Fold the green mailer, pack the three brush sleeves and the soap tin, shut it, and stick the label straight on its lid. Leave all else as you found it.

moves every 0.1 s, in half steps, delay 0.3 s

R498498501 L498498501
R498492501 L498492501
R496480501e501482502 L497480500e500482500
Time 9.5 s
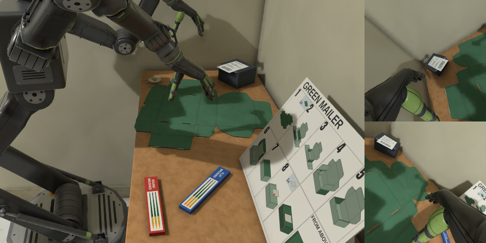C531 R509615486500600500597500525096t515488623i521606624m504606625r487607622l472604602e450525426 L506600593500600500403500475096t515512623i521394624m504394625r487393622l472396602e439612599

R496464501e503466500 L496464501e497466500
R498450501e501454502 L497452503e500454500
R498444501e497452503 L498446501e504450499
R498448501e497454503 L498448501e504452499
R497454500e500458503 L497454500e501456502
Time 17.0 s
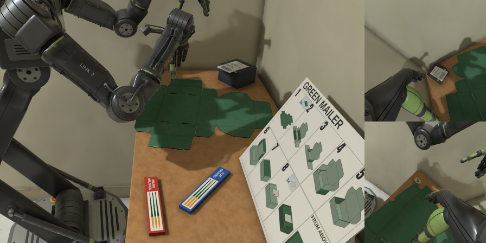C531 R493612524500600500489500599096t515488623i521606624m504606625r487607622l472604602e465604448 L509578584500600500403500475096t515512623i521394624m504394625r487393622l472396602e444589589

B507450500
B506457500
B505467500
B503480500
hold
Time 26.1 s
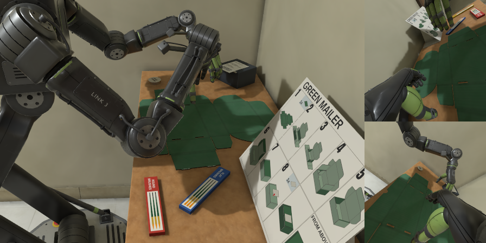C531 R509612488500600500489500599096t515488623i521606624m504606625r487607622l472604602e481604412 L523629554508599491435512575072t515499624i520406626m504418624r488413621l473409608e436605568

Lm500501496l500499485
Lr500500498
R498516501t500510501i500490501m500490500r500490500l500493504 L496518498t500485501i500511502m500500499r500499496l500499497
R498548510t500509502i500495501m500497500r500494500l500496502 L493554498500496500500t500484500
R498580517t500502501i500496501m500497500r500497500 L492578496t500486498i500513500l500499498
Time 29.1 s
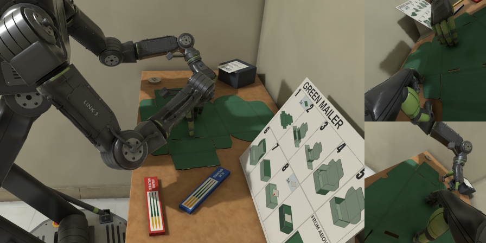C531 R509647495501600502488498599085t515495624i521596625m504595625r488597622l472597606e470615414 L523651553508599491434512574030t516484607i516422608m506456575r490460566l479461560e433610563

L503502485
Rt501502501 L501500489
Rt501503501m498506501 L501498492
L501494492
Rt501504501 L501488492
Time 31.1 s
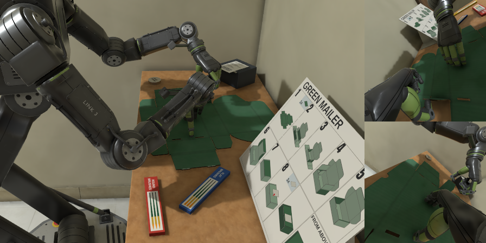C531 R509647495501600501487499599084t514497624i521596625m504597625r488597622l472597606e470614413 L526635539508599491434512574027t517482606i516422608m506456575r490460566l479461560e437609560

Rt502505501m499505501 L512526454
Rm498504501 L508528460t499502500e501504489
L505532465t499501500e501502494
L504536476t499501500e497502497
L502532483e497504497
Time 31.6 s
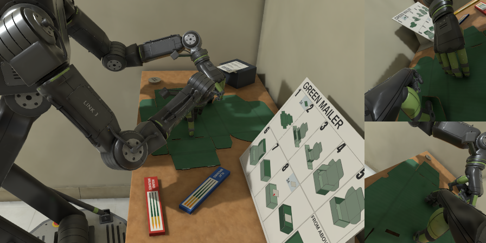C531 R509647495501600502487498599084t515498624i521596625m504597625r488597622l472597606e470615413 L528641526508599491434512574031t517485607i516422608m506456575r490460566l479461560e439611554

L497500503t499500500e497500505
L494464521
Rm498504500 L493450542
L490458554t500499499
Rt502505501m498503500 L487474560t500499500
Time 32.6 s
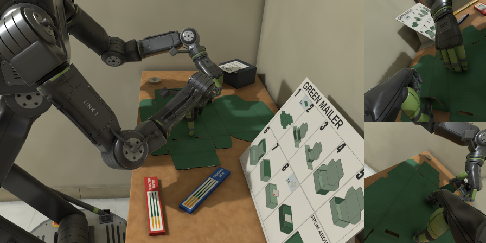C531 R509647495501600501487499599084t515497624i521596625m504597625r488597622l472597606e470614414 L526638534508599491434512574030t515485607i516422608m506456575r490460566l479461560e436609561

Rm498503502 L498500501
hold
hold
Rt501505501i500497501m500500501
Rt500511501i500493501m500497500
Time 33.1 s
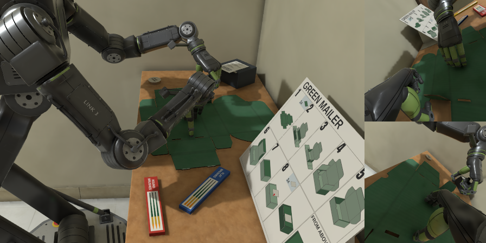C531 R509647495501600501487499599084t515497625i521596625m504596625r488597622l472597606e470614414 L525635540508599491434512574030t515485607i516422608m506456575r490460566l479461560e436607564

Rt501519501i500489501m500494500 L498500501
Rt501523501i500490501m500493500 L498500501
Rt501521501m500494500
Rt500516500i500495500m500497500
Rt500509500i499498500m500501500
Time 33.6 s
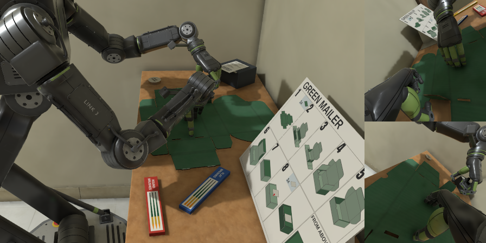C531 R509647495501600501487499599079t515499625i521591626m504595625r488597622l472597606e470614414 L525635540508599491434512574030t515485607i516422608m506456575r490460566l479461560e436607564

Rt500503500i499500500m500503500 L487492500
Rt500501500i500501500m500504500 L466480502
Rt500499500i500502500 L438474504
L413474504
Rt500498500i500503500 L400482504
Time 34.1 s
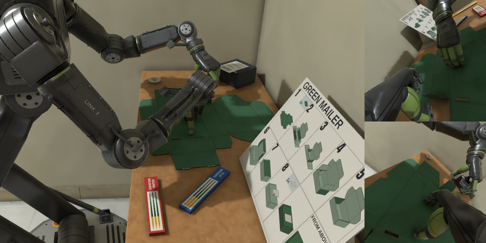C531 R509647495501600500488500599073t515503625i521591626m504591625r488597622l472597606e470614414 L524635540508599491434512574030t515485607i516422608m506456575r490460566l479461560e435608565

Rm500501500 L399492505
Rt500497499i500504499 L397498506
R497518493498500501500i500505499 L394498506e401506521
L396502505e399502515
L400512504e397496509
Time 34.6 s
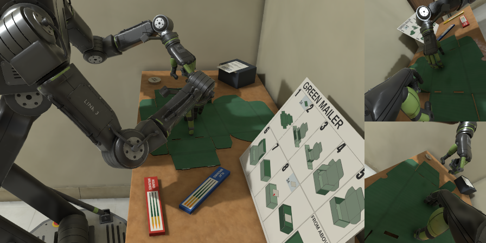C531 R509647495501600501488500599075t515502625i521590626m504595625r488597622l472597606e470614414 L499629541509599491434512574030t515485607i516422608m506456575r490460566l479461560e415612573

R497516493m500501501 L423532503e412498499
L457560501
Rt501498500 L483572498
L496568498
L502548499
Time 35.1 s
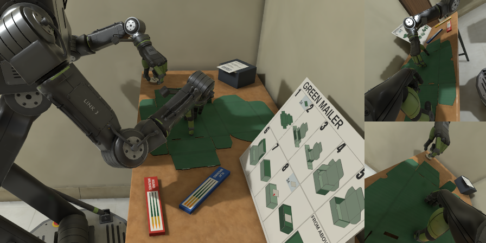C531 R509647496501600500488500599078t514501624i521595625m504594624r488597622l472597606e470614414 L475633543509599491434512574030t515485607i516422608m506456575r490460566l479461560e388612576

L502522499
hold
hold
hold
hold
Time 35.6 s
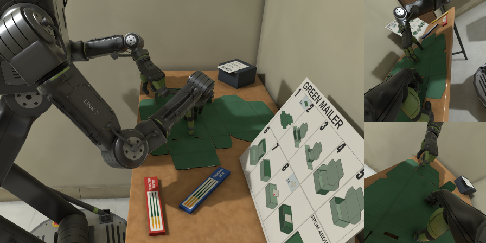C531 R509647496501600501488500599079t514501624i521595625m504594625r488597622l472597606e470614414 L473647543508599491434512574030t515485607i516422608m506456575r490460566l479461560e382614572

L500498497
L502496496
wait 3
L502512499
L500524497
L501522494
L502514493
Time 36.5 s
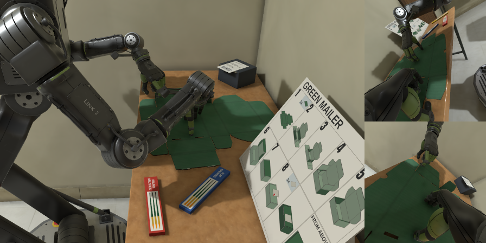C531 R509647496501600501488500599079t514501624i521595625m504594625r488597622l472597606e470614414 L473647543508599491434512574030t515485607i516422608m506456575r490460566l479461560e383614572

L502506490
L503504485t501500500
L503504482
L503502482
L501500486
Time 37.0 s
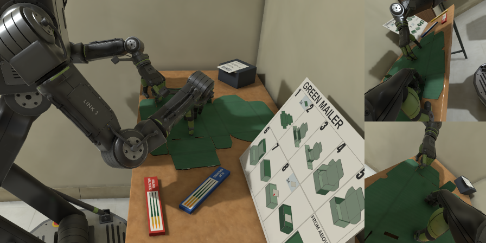C531 R509647496501600501488500599079t514501624i521595625m504594625r488597622l472597606e470614414 L474651542508599491434512574030t515485607i516422608m506456575r490460566l479461560e383615571

L501498489
L501494492
L502488493t503498499
L502478493
L501472492
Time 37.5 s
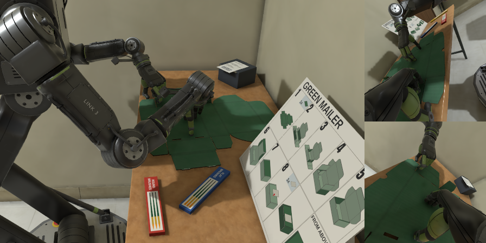C531 R509647496501600501488499599080t514500624i521595625m504594625r488597622l472597606e470614414 L474651540508599492434512574032t515486608i516422608m506456575r490460566l479461560e383616570

L503470487t502498499e506502498
L504470486t502498499
L505470483
L505470481
L506472472
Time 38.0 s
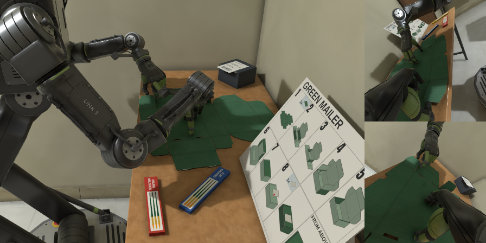C531 R509647496501600501487499599080t514499624i521595625m504593625r488597622l472597606e470614414 L474645539508599491434512574031t516485607i516422608m506456575r490460566l479461560e384616571

L508474468t500498499
L508478462
L508484460
L510492458t499500500
L510500458t499501500
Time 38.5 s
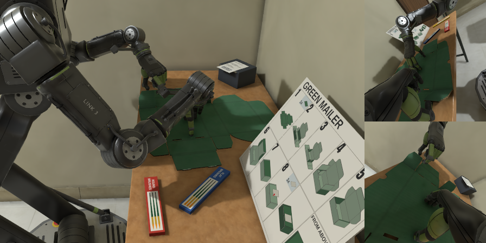C531 R509647495501600501488499599080t514499624i521595625m504593625r488597622l472597606e470614414 L475638534508599491434512574029t517484607i516422608m506456575r490460566l479461560e388616571

L512514451
L514528447t499502500
L514538450e506524459
L512528451t499503501
L509526457
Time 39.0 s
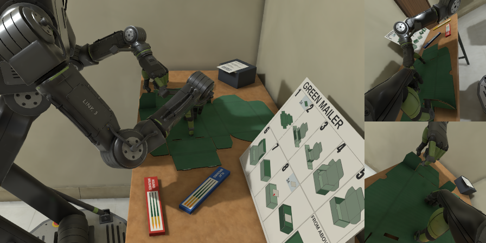C531 R508647495501600501488499599080t514500624i521595625m504594625r488597622l472597606e470614414 L478636522508599492434512574027t517481606i516422608m506456575r490460566l479461560e394619567

L507532464
L504536473t500501500
L502530483
L500498500
L495464519
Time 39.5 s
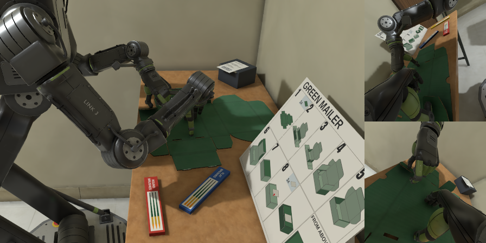C531 R509647495501600501488499599080t514499624i521595625m504594625r488597622l472597606e470614414 L480645511508599491434512574031t515485607i516422608m506456575r490460566l479461560e396624558

L492450540t501499499
L489458553e492484535
L488474559t500499500e484482534
L487486560e478480533
L489484550
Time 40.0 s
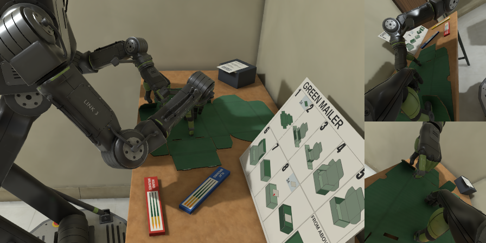C531 R509647495501600501487499599080t514499624i521595625m504594625r488597622l472597606e470614414 L479640516508599491434512574031t516485607i516422608m506456575r490460566l479461560e395622561

L491478536
L495482519
hold
hold
hold
